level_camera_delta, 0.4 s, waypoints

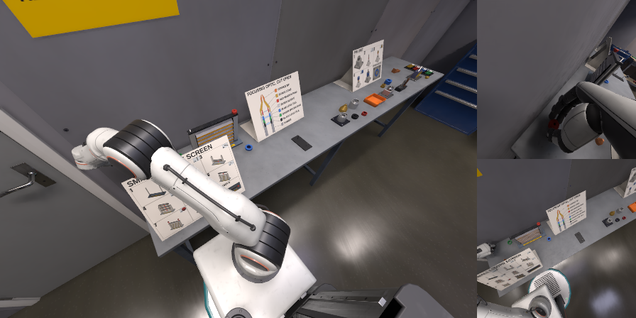R -488 730 525, -16 98 11, 69 3 72, 19, tips 22 45 176, 34 84 178, 9 86 178, -14 61 79, -31 60 72. Base. Head -34 52. Camera 778, 0 79 62, 100 0 0

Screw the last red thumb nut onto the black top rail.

R565374496498449496486t501513496i499494498m499494497r500500500l501500500 B500500500
